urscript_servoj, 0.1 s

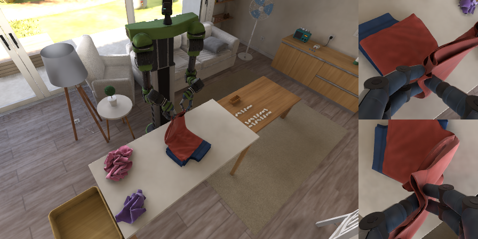R joints 12 -5 142 47 -94 144, 440 -198 1061, 24 26 -94, -65 -67 -35, 0, tips 0 -2 144, 12 14 145, -12 13 146. L joints -21 -14 138 54 -80 90, 401 -56 1045, 51 -44 -73, -40 -88 25, 0, tips 0 16 143, 12 0 145, -12 1 146. Torso joints 656. Base. Camera 1282 -689 2140, -56 36 -75, 50 87 5
servoj([0.2160, -0.0829, 2.4846, 0.8272, -1.6391, 2.5205]) # right
rq_move(255) # right
set_thumb([0.000, -0.002, 0.144]) # right
set_index([0.012, 0.014, 0.145]) # right
set_middle([-0.012, 0.013, 0.146]) # right
servoj([-0.3725, -0.2470, 2.4114, 0.9493, -1.4002, 1.5702]) # left
rq_move(255) # left
set_thumb([0.000, 0.016, 0.143]) # left
set_index([0.012, 0.000, 0.145]) # left
set_middle([-0.012, 0.001, 0.146]) # left
set_torso([0.656])
set_base([0.000, 0.000, 0.0000])

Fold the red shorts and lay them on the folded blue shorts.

servoj([0.1619, -0.1275, 2.4639, 0.7619, -1.5188, 2.4292]) # right
set_thumb([0.000, 0.025, 0.124]) # right
set_index([0.012, -0.009, 0.134]) # right
set_middle([-0.012, -0.010, 0.134]) # right
servoj([-0.3592, -0.2479, 2.3775, 0.9489, -1.3703, 1.5715]) # left
set_thumb([0.000, -0.013, 0.127]) # left
set_index([0.012, 0.021, 0.132]) # left
set_middle([-0.012, 0.025, 0.130]) # left
set_base([0.000, 0.000, -0.0003])
